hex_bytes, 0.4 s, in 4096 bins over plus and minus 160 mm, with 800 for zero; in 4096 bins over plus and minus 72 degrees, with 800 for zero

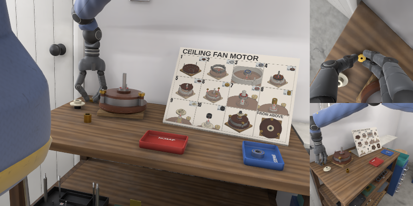R -249 326 1228, 0 100 -1, 94 0 34, 11, tips 0 -20 176, 15 14 178, -15 14 178. Base. Camera 350, 2 26 96, 100 -7 0

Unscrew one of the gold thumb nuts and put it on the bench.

8017FE820800800800FFF8007A482080084181280084D81C800800800
